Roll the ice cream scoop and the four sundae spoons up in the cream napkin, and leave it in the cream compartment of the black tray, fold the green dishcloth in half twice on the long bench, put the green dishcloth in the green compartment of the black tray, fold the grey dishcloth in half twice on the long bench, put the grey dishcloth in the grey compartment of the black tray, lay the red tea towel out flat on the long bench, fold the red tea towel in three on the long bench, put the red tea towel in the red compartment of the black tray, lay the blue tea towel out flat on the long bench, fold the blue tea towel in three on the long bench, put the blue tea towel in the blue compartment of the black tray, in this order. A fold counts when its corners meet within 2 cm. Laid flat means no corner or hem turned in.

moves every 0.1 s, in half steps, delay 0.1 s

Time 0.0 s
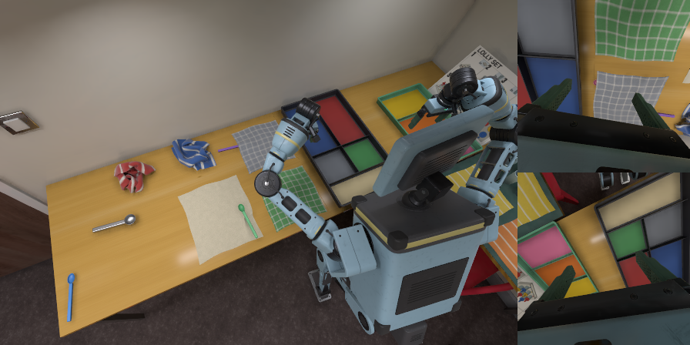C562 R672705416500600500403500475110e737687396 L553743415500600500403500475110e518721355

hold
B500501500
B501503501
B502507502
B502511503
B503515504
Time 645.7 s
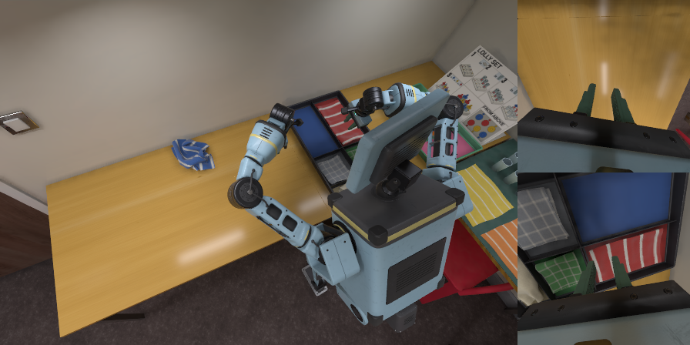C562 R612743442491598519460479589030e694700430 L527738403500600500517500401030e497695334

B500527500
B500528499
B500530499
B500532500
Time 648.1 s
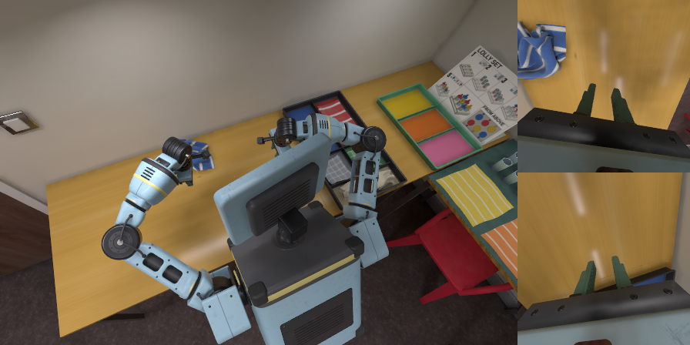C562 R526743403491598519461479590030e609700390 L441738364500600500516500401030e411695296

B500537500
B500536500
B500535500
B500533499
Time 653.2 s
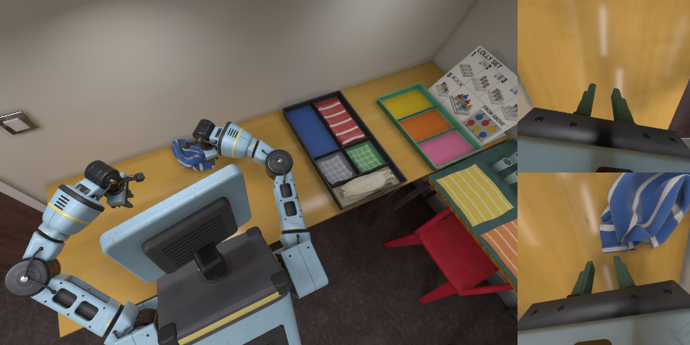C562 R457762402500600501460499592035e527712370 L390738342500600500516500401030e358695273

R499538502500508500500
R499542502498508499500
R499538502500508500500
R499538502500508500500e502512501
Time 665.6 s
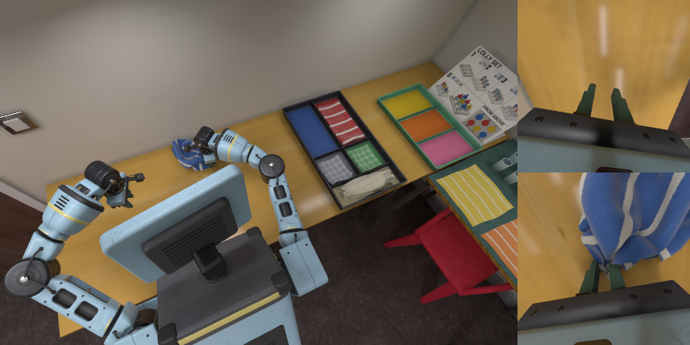C562 R454780408499600500469500595012e522721370 L390738342500600500516500401030e358695273

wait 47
R500508500498500499496
hold
hold
R501508498500498500497
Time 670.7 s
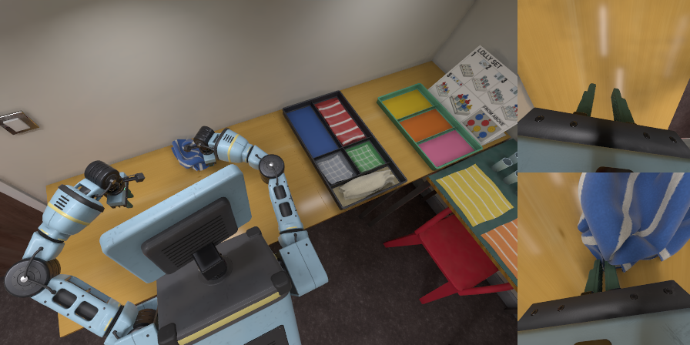C562 R454780408500600500469500595007e521721370 L390738342500600500516500401030e358695273

hold
R503508499501500498505
R503508499499500497497
R500508500498500499497
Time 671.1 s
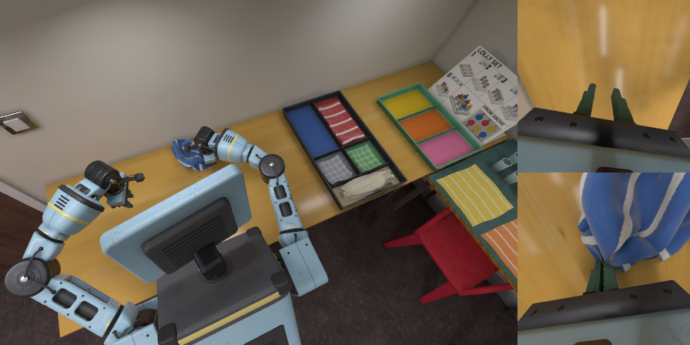C562 R454780408500600501469499595005e522721370 L390738342500600500516500401030e358695273

hold
hold
hold
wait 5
R503496497502500501500 L499500502504494501500
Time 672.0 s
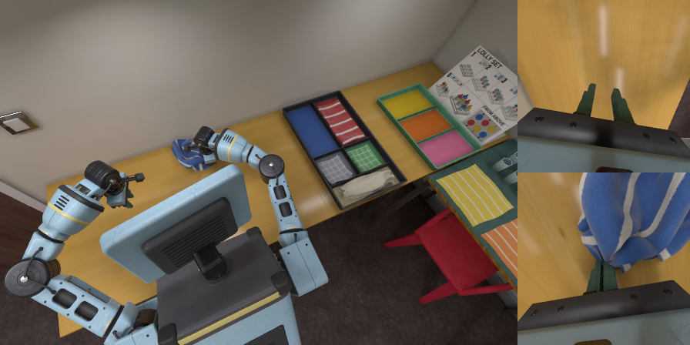C562 R454780408500600500469500595002e521721370 L390738342500600500516500401030e358695273

R505482493506498502500 L500498504506486502500
R508458490509496504500 L500496504510476502500
R513440488511496504500 L501496503514470503500
R512434485513498505500 L501496503516470504500e494500487
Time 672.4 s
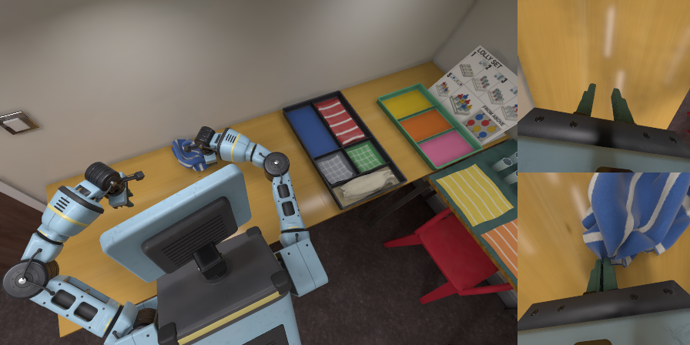C562 R455774406498600505467494594002e525718371 L390737343498600506529506404030e358694271

R508434486515498506500 L504496506516472504500e492510493
R504432489517496507500 L504496506514472501500
R502432490519496507500 L506496507515474499500e491512495
R499432491521496508500 L509496505517474500500e491516496
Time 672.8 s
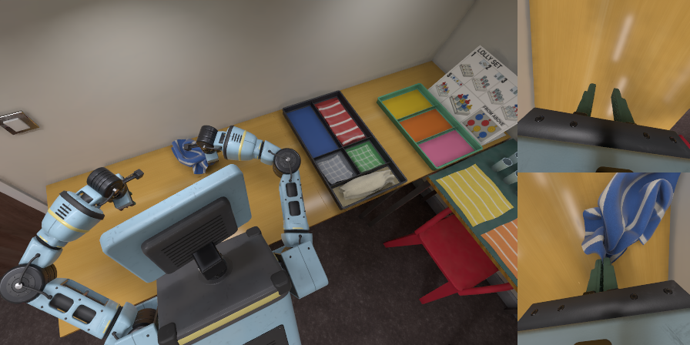C562 R457759403493598517466481592002e534710370 L391736344494598516548517414030e356695269

R498432495521496508500 L509498505516474502500e493510495
R498432495521496508500 L507498505516474502500
R498430493521496508500 L509498505517476500500
R499430491521498508500 L511498504518480498500e495508496
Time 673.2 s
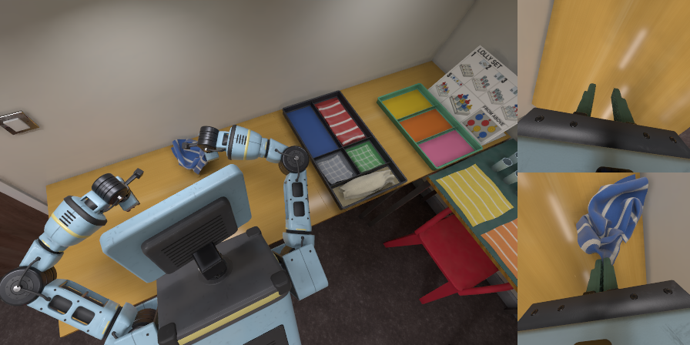C562 R457744402486594532465465587002e539702369 L393736345488596527564528428030e355697268

R498430489521498508500 L514498503519486496500e491520496
R498428489521498508500 L518496503519492495500e490516492
R500428489519498507500 L522494500521498495500e491510486
R503428493519500507500 L524494499521500495500
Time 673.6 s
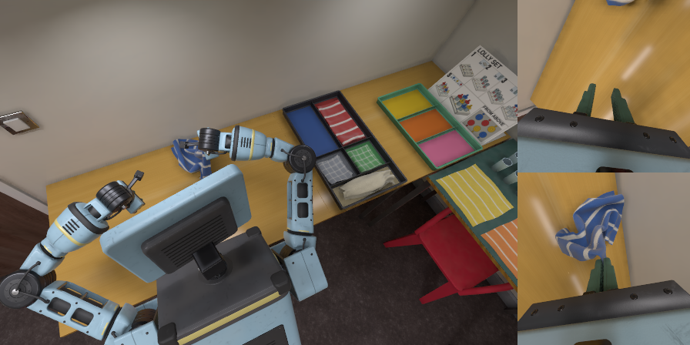C562 R456728399480587546466450580002e543695366 L396735346488591539571536439030e353700267

R505428493519500507500 L525496501522500493500
R502426494521500508500e509486493 L527496502522500493500
R503428493521500508500e504498500 L525496501522500493500
R501428492521500508500e503498499 L525496501521500495500
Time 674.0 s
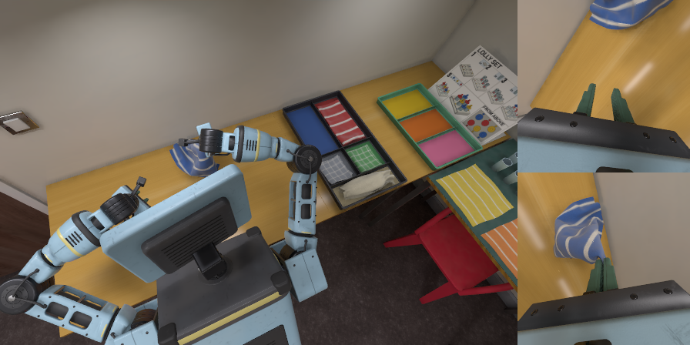C562 R457712398475578558469437571002e545690364 L402734346492584554572542445030e352701264

R502428490519498507500 L525496503522500493500
R502430490519496507500 L526496504520500488500
R502432490520496510500e507498498 L530496505519500484500
R504438489517492511500e510504502 L534492507518500477500
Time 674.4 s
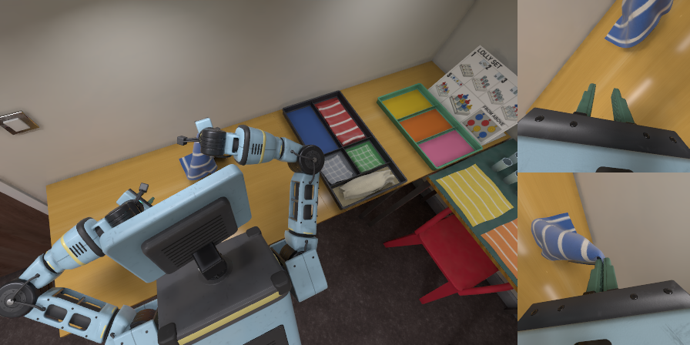C562 R458697395469567568472426561002e546688362 L407733346497575566576545453030e350703262

R507444488515490510500e518500498 L537490510515498472500
R508444486516488508500e518502498 L539490511516498470500
R506446485518488509500e512508502 L540490513517500468500
R506448485517488511500e514504501 L536488512517500468500
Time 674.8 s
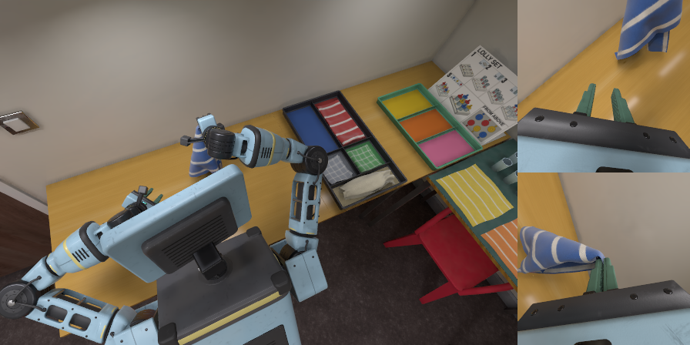C562 R459684392459556572473417549002e549688362 L416731349511565575584534459030e349707261

R508448484515488510500e519498496 L536488512517498468500
R512446481515490510500e515502499 L536488512517498468500
R512444479516490508500e509510504 L536490512515500467500
R511444483516488508500 L534490513517500468500
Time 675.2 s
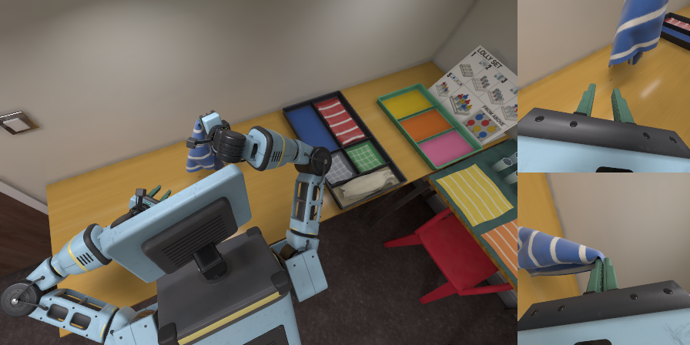C562 R461672388449543575477410537002e552689362 L424728351524551583591517463030e348712262

R510446485515488510500 L534492513516498470500
R508456486513490510500 L529490509514500475500
R504470489510494506500 L522492504509500482500
R500486496 L510496502
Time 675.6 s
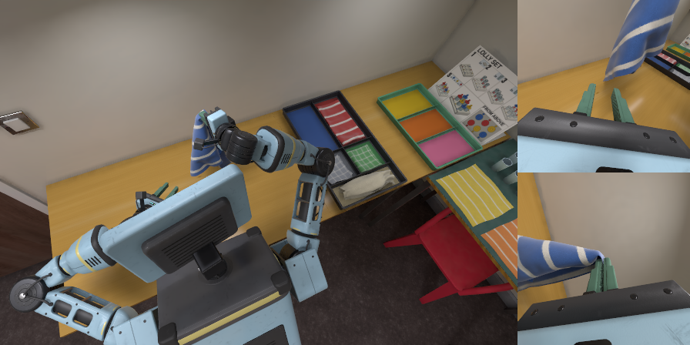C562 R463662385441532574480405525002e555689362 L430726354533536587593502464030e348718264

L502500501501500496500e502500501
R500500500 Le498496495
L500500500
hold
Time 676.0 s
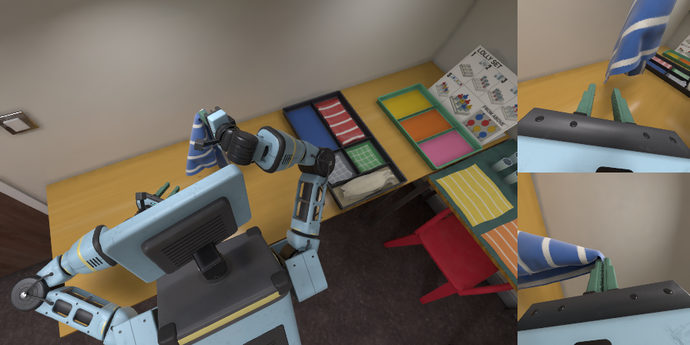C562 R463661385441531574480405524002e556689362 L431726354534534588593500464030e348719265

hold
hold
hold
hold
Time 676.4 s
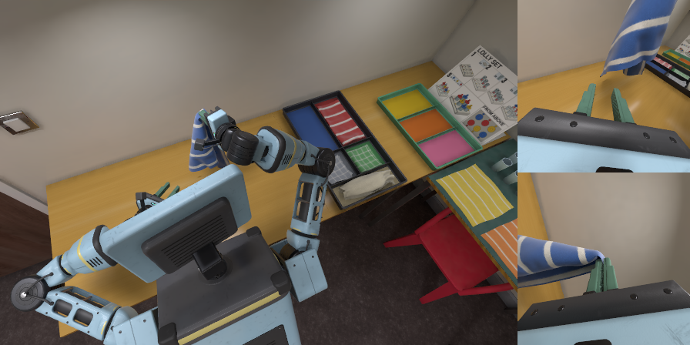C562 R463661385441531574480405524002e556689362 L431726354534534588593500464030e348719265

hold
hold
hold
hold
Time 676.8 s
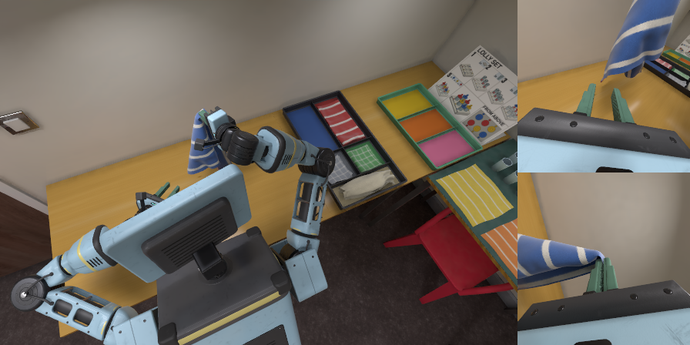C562 R463661385441531574480405524002e556689362 L431726354534534588593500464030e348719265

hold
hold
hold
hold
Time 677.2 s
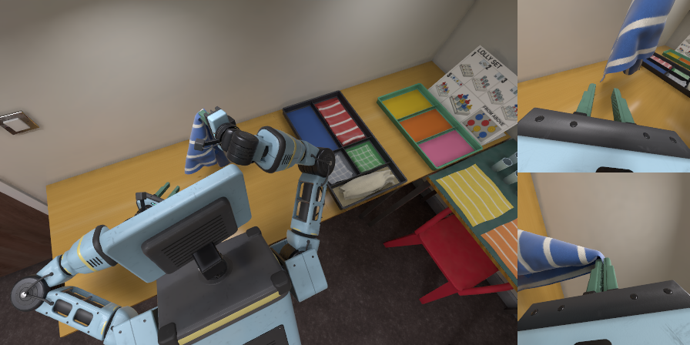C562 R463661385441531574480405524002e556689362 L431726354534534588593500464030e348719265

hold
hold
hold
hold
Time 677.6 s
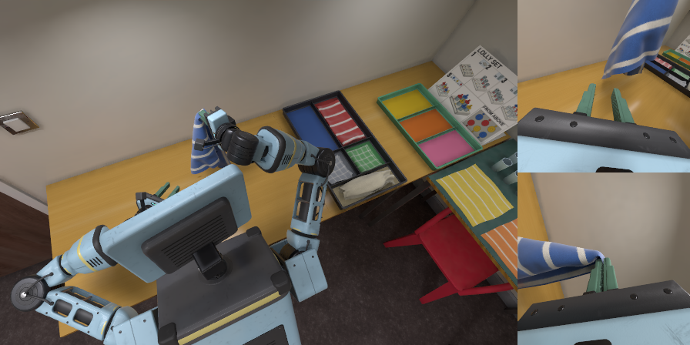C562 R463661385441531574480405524002e556689362 L431726354534534588593500464030e348719265

hold
hold
hold
hold
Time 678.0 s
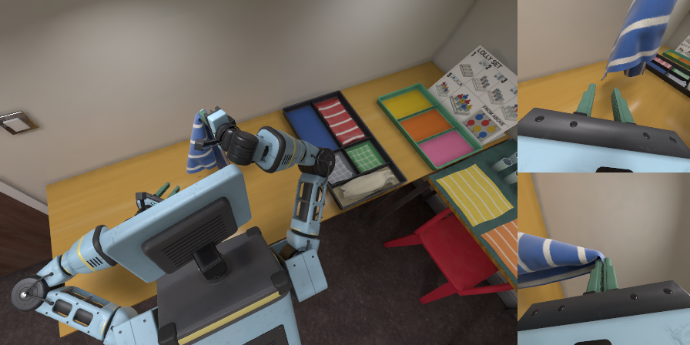C562 R463661385441531574480405524002e556689362 L431726354534534588593500464030e348719265

hold
hold
hold
hold
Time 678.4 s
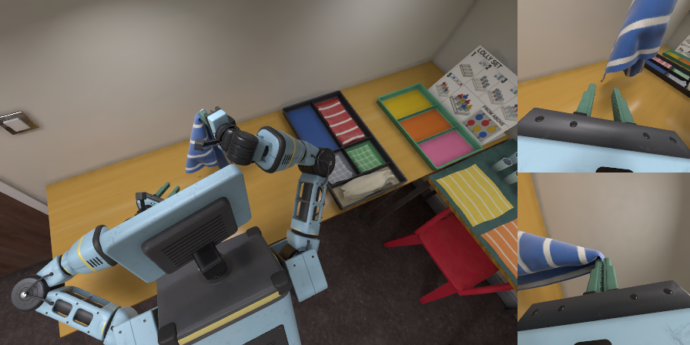C562 R463661385441531574480405524002e556689362 L431726354534534588593500464030e348719265

hold
hold
hold
hold
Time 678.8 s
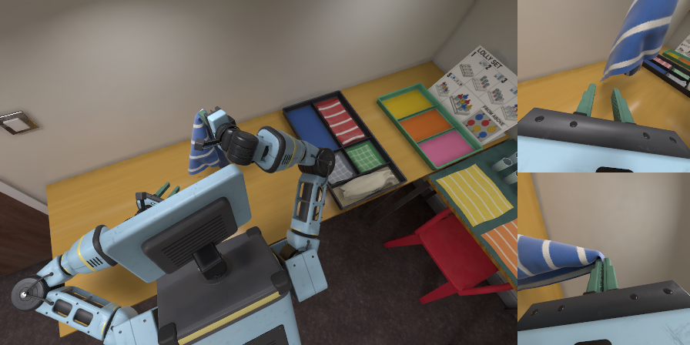C562 R463661385441531574480405524002e556689362 L431726354534534588593500464030e348719265

hold
hold
hold
hold
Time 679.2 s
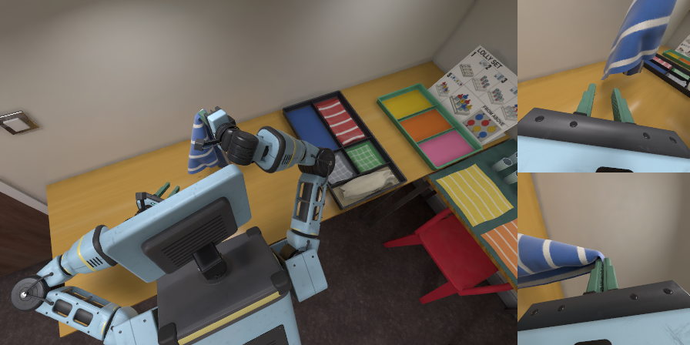C562 R463661385441531574480405524002e556689362 L431726354534534588593500464030e348719265

hold
hold
hold
hold
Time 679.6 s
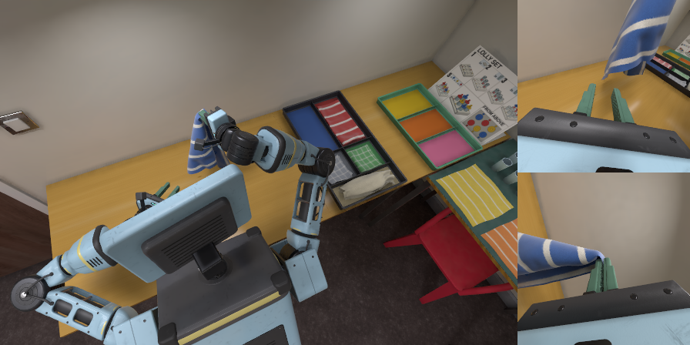C562 R463661385441531574480405524002e556689362 L431726354534534588593500464030e348719265

hold
hold
hold
hold
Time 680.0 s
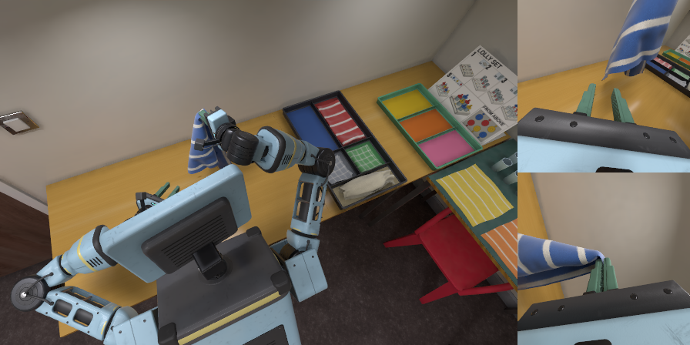C562 R463661385441531574480405524002e556689362 L431726354534534588593500464030e348719265

hold
hold
hold
hold
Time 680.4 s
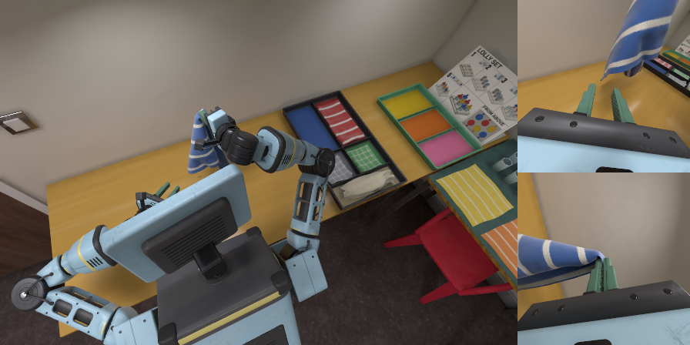C562 R463661385441531574480405524002e556689362 L431726354534534588593500464030e348719265

hold
hold
hold
hold
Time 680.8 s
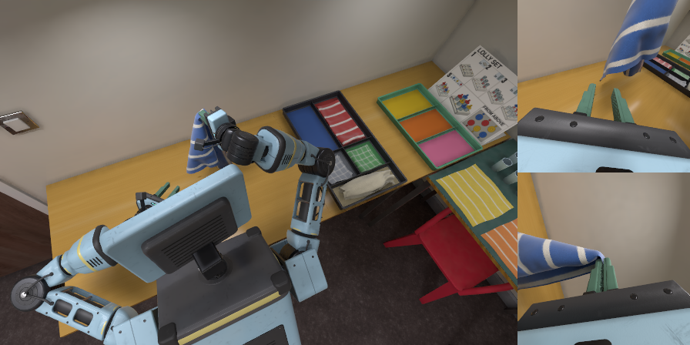C562 R463661385441531574480405524002e556689362 L431726354534534588593500464030e348719265

hold
hold
hold
hold
